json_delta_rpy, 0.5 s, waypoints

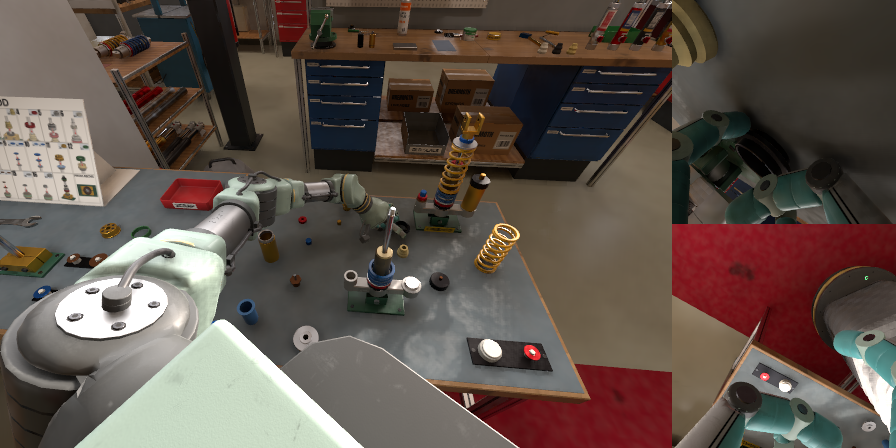R 336 -381 1129, 0 0 -100, -58 82 0, 71, tips 0 28 103, 44 25 147, -44 26 146. L 670 267 732, 46 -49 -74, -50 54 -68, 54, tips 0 -29 102, 34 -18 147, -33 -17 146. Base. Head 38 46. Camera 89 48 1373, 55 42 -72, 61 -79 0

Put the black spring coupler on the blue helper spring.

{"right": {"position": {"x": -0.1, "y": 0.0, "z": 0.1}, "thumb": {"thumb_x": 0.0, "thumb_y": 0.1, "thumb_z": -0.1}, "index": {"index_x": 0.6, "index_y": 0.6, "index_z": -0.1}, "middle": {"middle_x": -0.4, "middle_y": 0.0, "middle_z": -0.1}}, "left": {"position": {"x": -15.8, "y": -12.2, "z": 80.0}, "rotation": {"roll": 0.3, "pitch": 0.2, "yaw": -0.3}, "grip": 0.26, "thumb": {"thumb_x": 0.0, "thumb_y": -0.1, "thumb_z": -0.1}, "index": {"index_x": -12.0, "index_y": 6.6, "index_z": -2.9}, "middle": {"middle_x": 12.2, "middle_y": 4.5, "middle_z": -2.8}}}
